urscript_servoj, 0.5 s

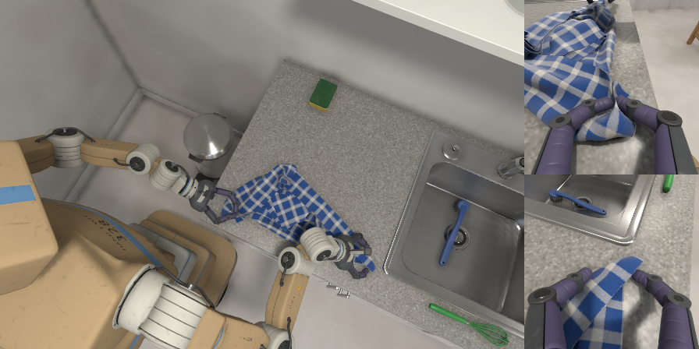R joints -7 42 -2 104 41 -84 132, 332 -641 924, 22 -67 -70, -95 -31 0, 50, tips 0 -33 146, 0 34 146. L joints 45 -8 -80 72 -29 -16 133, 289 -243 922, 3 -85 -53, -100 -4 0, 0, tips 0 11 141, 0 -6 139. Torso joints 580. Camera 142 -389 1956, 27 12 -96, 43 -90 1
servoj([-0.1241, 0.7319, -0.0312, 1.8138, 0.7202, -1.4698, 2.3047]) # right
rq_move(153) # right
set_thumb([0.000, -0.033, 0.146]) # right
set_index([0.000, 0.034, 0.146]) # right
servoj([0.7837, -0.1403, -1.4013, 1.2606, -0.5145, -0.2767, 2.3206]) # left
rq_move(254) # left
set_thumb([0.000, 0.011, 0.141]) # left
set_index([0.000, -0.006, 0.139]) # left
set_torso([0.580])

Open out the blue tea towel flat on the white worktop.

servoj([-0.1229, 0.7263, -0.0307, 1.8093, 0.7188, -1.4666, 2.3033]) # right
rq_move(255) # right
set_thumb([0.000, -0.010, 0.142]) # right
set_index([0.000, 0.006, 0.142]) # right
servoj([0.7791, -0.1405, -1.4029, 1.2540, -0.5107, -0.2712, 2.3151]) # left
rq_move(250) # left
set_thumb([0.000, 0.011, 0.144]) # left
set_index([0.000, -0.009, 0.144]) # left
